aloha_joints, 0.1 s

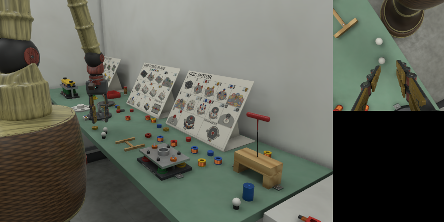R joints -45 5 45 110 -2 20 -18, 317 283 73, 1 -1 -100, -91 41 -1, 42. Torso joints 260. Base. Camera 98 -934 449, 40 87 -28, 91 -42 -1
[-0.787, 0.083, 0.788, 1.915, -0.042, 0.352, -0.321, 0.32, 0.260, 0.000, 0.000, 0.000]

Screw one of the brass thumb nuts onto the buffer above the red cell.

[-0.865, 0.137, 0.788, 1.860, -0.005, 0.345, -0.386, 0.32, 0.260, 0.000, 0.000, 0.000]
